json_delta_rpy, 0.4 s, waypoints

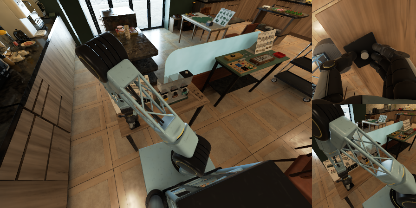R 499 253 37, 4 -2 -100, 95 -32 5, 42, tips 0 -34 176, 30 31 178, 0 31 178, -30 31 178. Base. Camera 11 182 937, 57 -18 -80, -30 -96 0

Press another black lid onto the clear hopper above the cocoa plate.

{"arm": {"position": {"x": 0.5, "y": 0.2, "z": -3.0}, "rotation": {"roll": 0.1, "pitch": -0.2, "yaw": 0.0}, "grip": 0.23, "thumb": {"thumb_x": 0.0, "thumb_y": 4.3, "thumb_z": 0.7}, "index": {"index_x": 0.0, "index_y": -5.5, "index_z": 0.0}, "middle": {"middle_x": 0.0, "middle_y": -5.5, "middle_z": 0.0}, "ring": {"ring_x": 0.0, "ring_y": -5.0, "ring_z": 0.0}}, "base": {"forward": -0.1, "left": 0.0, "turn_left": 0.0}}
